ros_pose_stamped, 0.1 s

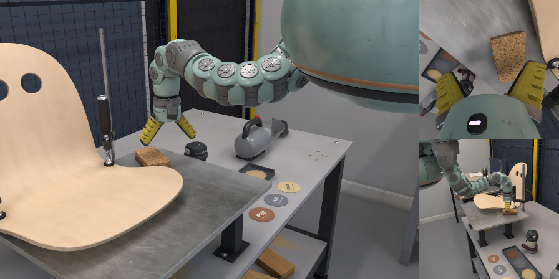R 461 293 246, -1 0 -100, -21 98 0, 87. Camera -492 372 631, 91 -18 -37, -19 -98 1
pose: {position: {x: 0.4607, y: 0.2930, z: 0.2457}, orientation: {x: 0.108, y: -0.994, z: -0.001, w: 0.003}}
gripper: {position: 0.0870}

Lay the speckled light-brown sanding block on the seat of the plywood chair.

pose: {position: {x: 0.4693, y: 0.3270, z: 0.2367}, orientation: {x: 0.138, y: -0.990, z: -0.005, w: 0.002}}
gripper: {position: 0.0780}
